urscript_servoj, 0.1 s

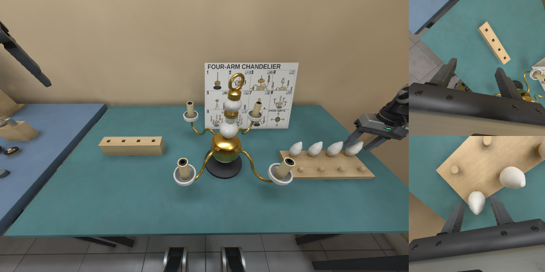R joints 96 65 -117 52 -74 75 8, 455 -578 82, 0 0 -100, 40 92 0, 52. L joints 134 73 -99 112 -76 110 -101, 365 354 356, 20 8 -98, 64 -77 7, 76. Torso joints 362. Base. Head 0 46. Camera 121 0 476, 70 0 -72, 0 -100 0
servoj([1.6778, 1.1353, -2.0488, 0.9104, -1.2936, 1.3053, 0.1379]) # right
rq_move(136) # right
servoj([2.3440, 1.2778, -1.7206, 1.9601, -1.3297, 1.9244, -1.7570]) # left
rq_move(79) # left
set_torso([0.362])
set_base([0.000, 0.000, 0.0000])
set_head([-0.0014, 0.7999])

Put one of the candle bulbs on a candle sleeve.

servoj([1.6168, 1.1271, -2.0418, 0.8976, -1.2742, 1.2470, 0.1288]) # right
servoj([2.3443, 1.2786, -1.7206, 1.9611, -1.3299, 1.9241, -1.7568]) # left
set_head([0.0007, 0.7969])
